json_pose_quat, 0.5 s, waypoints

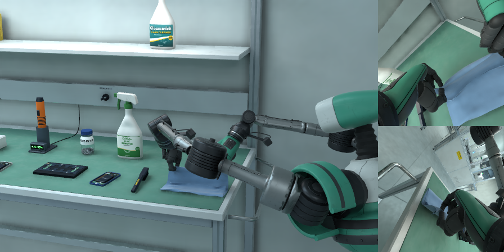R 601 196 867, 31 27 -91, -57 82 5, 0, tips 16 40 106, 19 55 108, 6 45 62, -10 43 56, -22 42 51. L 716 301 865, 0 1 -100, -69 73 1, 0, tips 17 -34 107, 20 -48 107, 7 -45 63, -10 -43 56, -22 -42 51. Camera -735 1039 1493, 84 -46 -27, -48 -88 0
{"right": {"position": [0.601, 0.196, 0.867], "rotation": [0.192, -0.291, 0.934, 0.084], "gripper": 0.000, "thumb": [0.016, 0.040, 0.106], "index": [0.019, 0.055, 0.108], "middle": [0.006, 0.045, 0.062], "ring": [-0.010, 0.043, 0.056], "little": [-0.022, 0.042, 0.051]}, "left": {"position": [0.716, 0.301, 0.865], "rotation": [0.002, -0.370, 0.929, 0.004], "gripper": 0.000, "thumb": [0.017, -0.034, 0.107], "index": [0.020, -0.048, 0.107], "middle": [0.007, -0.045, 0.063], "ring": [-0.010, -0.043, 0.056], "little": [-0.022, -0.042, 0.051]}}

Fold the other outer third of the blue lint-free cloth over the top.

{"right": {"position": [0.565, 0.236, 0.844], "thumb": [0.018, 0.045, 0.103], "index": [0.020, 0.050, 0.105], "middle": [0.006, 0.044, 0.063], "ring": [-0.010, 0.043, 0.055], "little": [-0.021, 0.042, 0.051]}, "left": {"position": [0.675, 0.347, 0.842], "rotation": [0.001, -0.370, 0.929, 0.004], "thumb": [0.019, -0.044, 0.101], "index": [0.022, -0.037, 0.099], "middle": [0.007, -0.044, 0.063]}}
